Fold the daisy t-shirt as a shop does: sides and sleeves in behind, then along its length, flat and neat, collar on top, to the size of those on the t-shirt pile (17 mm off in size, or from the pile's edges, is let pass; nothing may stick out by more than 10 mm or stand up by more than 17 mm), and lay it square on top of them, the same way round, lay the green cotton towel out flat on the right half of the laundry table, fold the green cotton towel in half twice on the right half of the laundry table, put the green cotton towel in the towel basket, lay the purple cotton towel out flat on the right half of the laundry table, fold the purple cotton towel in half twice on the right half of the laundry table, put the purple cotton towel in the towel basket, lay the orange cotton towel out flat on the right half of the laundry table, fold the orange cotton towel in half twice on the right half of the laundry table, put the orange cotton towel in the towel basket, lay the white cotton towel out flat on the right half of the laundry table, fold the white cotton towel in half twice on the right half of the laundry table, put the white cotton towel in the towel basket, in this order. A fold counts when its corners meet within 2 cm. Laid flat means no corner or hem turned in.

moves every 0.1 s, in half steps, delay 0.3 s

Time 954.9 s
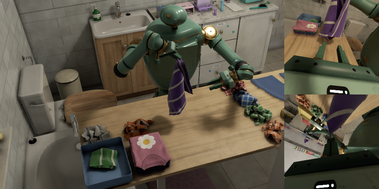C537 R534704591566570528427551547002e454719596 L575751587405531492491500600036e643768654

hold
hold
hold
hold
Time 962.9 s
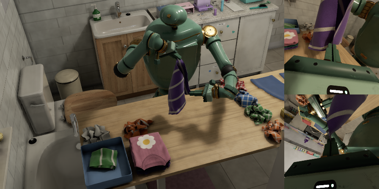C537 R534704591566570528427551547002e454719596 L548757582408522533534499594002e615761633

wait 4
R498500494496500499500 L508496500499492498500
R499502488492498500500 L516492500498484494500
R501502481486496502500 L529486498498480492500
R499504475482496501500 L536480494497474490500
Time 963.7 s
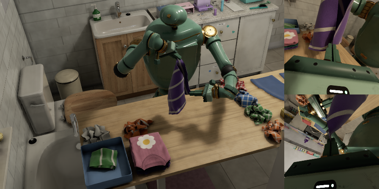C537 R534704591566570528427551547002e454719596 L548757582408522533534499594002e615761633

R496506472482498501500 L537476492497472490500
R496506470482498501500 L535474490499472490500
R495506468480496502500 L536474486499472490500
R495506468480496502500 L536474482497472488500
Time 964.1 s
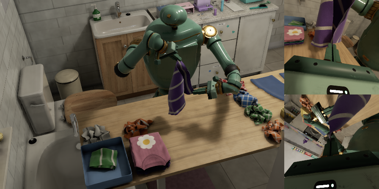C537 R534704586565572523426554540002e455719596 L553755581406528519520499598002e623763637

R498506469482498503500 L531474483494478487500
R500504471484498502500 L525474487491484482500
R501506473487498504500 L525476485487488477500
R499508475487498504500e515504496 L526478482485492475500
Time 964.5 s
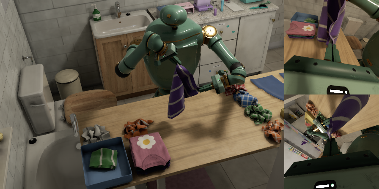C537 R533706579564575514425558530002e456719596 L561750578407536499499499600002e632762641

R500508477487498504500 L526478480484494473500
R497506476487498506500 L526476480484494473500
R497506476487498506500 L526474480484494473500
R499504473487498504500 L525474478484496473500
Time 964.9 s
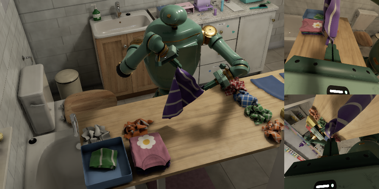C537 R533708573562578507423559523002e459719595 L567745574414549487490509599002e636755640

R497504474485498504500 L523474477482496474500
R495504474487498504500 L519474478482494474500
R497506474487500504500 L517474479484494473500
R497510476487500506500 L516474477485494475500
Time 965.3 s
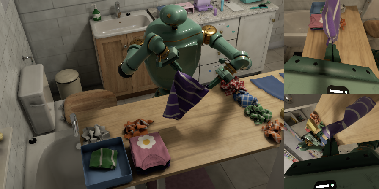C537 R532709567559581501420558516002e461719595 L572740569425562477490523597002e637745637

R499510475487498506500 L513474473485492475500
R499508473487498506500e516510498 L511470474485490475500
R499508473486500508500e520508497 L511470474484488473500
R499508475486500508500 L512470476486488473500
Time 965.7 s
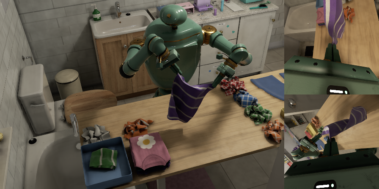C537 R532711562556582493418557510002e463720594 L576735564439572467492536593002e636737635

R501508475486500508500 L512470476487488475500
R501510475486500508500 L513470473487486477500
R502510477488500508500 L511472472487486477500
R501508475488500508500 L509470473487486475500
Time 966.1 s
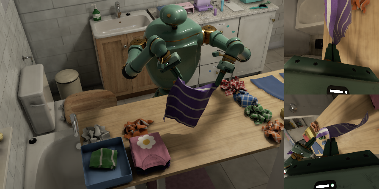C537 R532713556552584486415553504002e466721594 L579729558456578455492547588002e633729633

R503510472486500508500 L509470473485486475500
R505510474486500508500 L509472473485488475500
R505506480490500507500 L509480479488490480500
R503504489493500504500e500496500 L507484488492492488500
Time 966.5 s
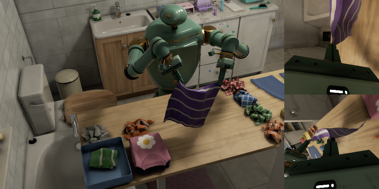C537 R532715550547586478412548499002e469722593 L581723552476579444493556583002e628722631

R501500496 L505492495496496493500
L500496500
hold
hold
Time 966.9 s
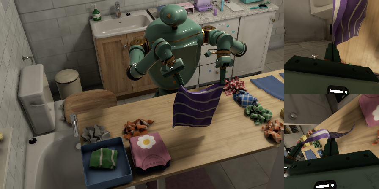C537 R533717545543586472410543496002e472723593 L583718547491577436496564577002e624717629

hold
hold
hold
hold
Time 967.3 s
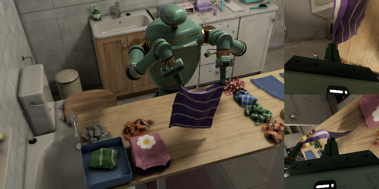C537 R533717545543586471410543495002e471722593 L583718547493576436496564577002e624717629

hold
hold
hold
hold
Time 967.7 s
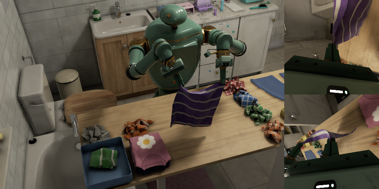C537 R533717545543586471410543495002e471722593 L583718547493576436496564577002e624717629

hold
hold
hold
hold
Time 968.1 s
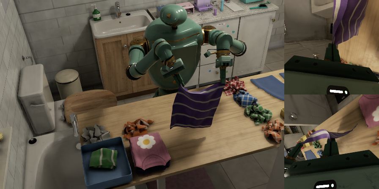C537 R533717545543586471410543495002e471722593 L583718547493576436496564577002e624717629

hold
hold
hold
hold
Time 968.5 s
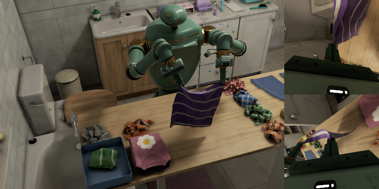C537 R533717545543586471410543495002e471722593 L583718547493576436496564577002e624717629

hold
hold
hold
hold
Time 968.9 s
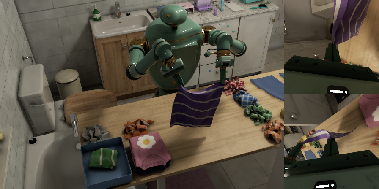C537 R533717545543586471410543495002e471722593 L583718547493576436496564577002e624717629

hold
R502502491 L501502489
R502506479498500501500 L504506476
R500514463496500499500 L510512462498500501500
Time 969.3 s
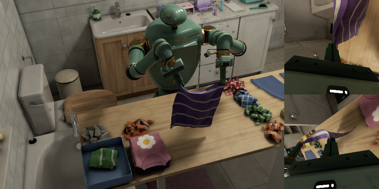C537 R533717545543586471410543495002e471722593 L583718547493576436496564577002e624717629

R498520457 L515516456496500499500
R499528461497500497500 L512522461494500500500
R500534471 L509530473
R498536492499500498500 L506534492498502501500
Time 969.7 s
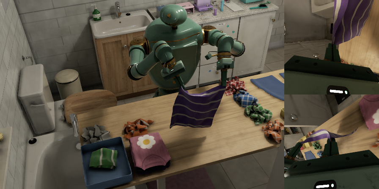C537 R533719540543585471410543495002e474723593 L584720542492576436496564577002e621717628

R496536514504500499500 L501532510500502500500
R492534525508502498500 L500532521502502499500
R492532529510502499500 L499532525504502501500
R491530536510500499500e478528502 L496532530506502500500
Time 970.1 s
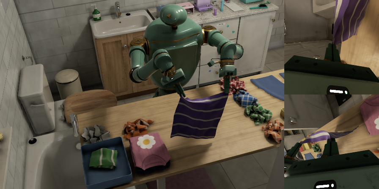C537 R533726534544584470411545494002e475728593 L586726536492575434497566575002e620721627

R493528543512500499500e476524503 L496532537506502500500
R495526549512500499500e472522506 L495530543
R495524549512500499500 L496526547504502501500
R495526549512502499500 L495530549
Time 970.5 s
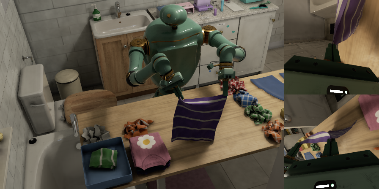C537 R531733540545586474411546498002e470735593 L586733541491576436498564577002e625727629

R495528549512502499500 L495534547504502501500
R496534553512500499500 L495536549504504499500
R499538554512500499500 L498538551506504498500
R499540554510500499500e476534511 L499540550
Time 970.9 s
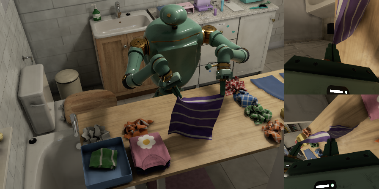C537 R530739550546587481412547503002e463739595 L585739550490578438498562578002e631732632

R499542554510500499500 L499544548504500501500
R498544552510500499500 L498544546504500501500
R499546550510500499500 L497544549506502500500
R500546552510500497500 L496548551
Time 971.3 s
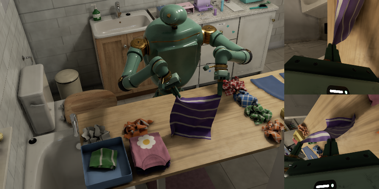C537 R530747562547587487412548507002e457745597 L584748561490579440500560580002e638737637

R499544550508500498500e483538521 L497548549504500501500
R497546549508500498500e484540523 L499550548506500500500e515530523
R497550549508500500500e482540524 L499552548
R496552547508500500500e484538525 L500550546506500498500
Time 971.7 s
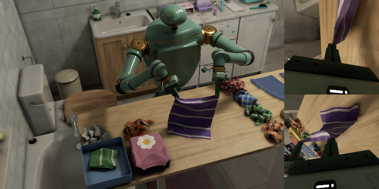C537 R530758574548587493413549511002e451755602 L584759572489581443500558582002e645744643

R498550544508500500500 L502546543506500498500
R498548544508500498500 L502546545506500500500
R500548544508500498500 L500548546506500500500
R499548540506500498500 L497548542506500500500
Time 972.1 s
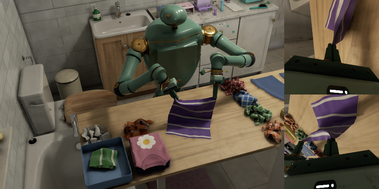C537 R530768582549587497414549513002e448761606 L584769581489583445500555583002e647749647

R498546538506500498500e492538529 L496544537
R498536532506500498500e497532526 L498534530504500499500
R500524523504500501500 L500522523504500499500
R499512513 L501510512
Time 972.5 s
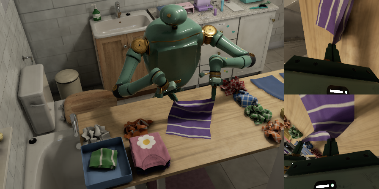C537 R529778591550587502414549516002e445769612 L584779590489585449500552586002e650753652

R499504504
hold
hold
hold
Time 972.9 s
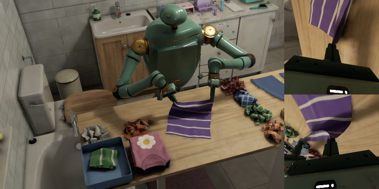C537 R529784596550586504414549517002e444774616 L584784595490586450500550587002e651756655

hold
R498506509502502499500 L498508509502502499500
R499514517 L498516515
R500522529504504501500 L501524518501504498500
R500528535506506500500 L503528520501506496500
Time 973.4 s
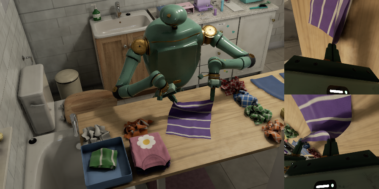C537 R529784596550586505414549518002e444774616 L584785595489586451501550587002e651756655

R501532539506508500500 L502532522503506495500
R501532539506508500500e495526528 L503532524503506497500
R501528541507508502500e499524525 L503530526503506497500
R503526541507506502500 L504526528503504497500
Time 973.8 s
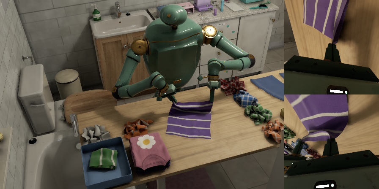C537 R529791604550586506415548523002e442778621 L584791599490587452505548587002e652759659

R503524539505506503500 L502522529503504497500
R502522537504506501500 L502522529503504497500
R503522539506506500500 L502520529505504496500
R503520539506504500500 L500518529505506496500
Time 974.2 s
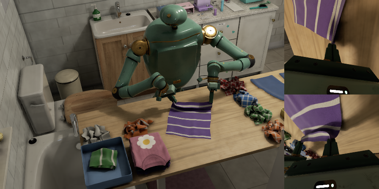C537 R530796611550587507416546529002e441781625 L585797604490589455509546588002e653761662

R502518537505504503500 L501518527
R502512531505504503500 L504516522501502498500
R503512526504504501500e503514518 L504514522501502498500
R503512524504504501500 L502512520503504495500
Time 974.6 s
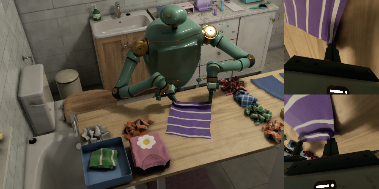C537 R531801619549586509417544534002e441784630 L585801610490590457513544589002e654763665

R502508522 L500510516
R502504516502502501500 L499506513
R501502510 L500502508
hold
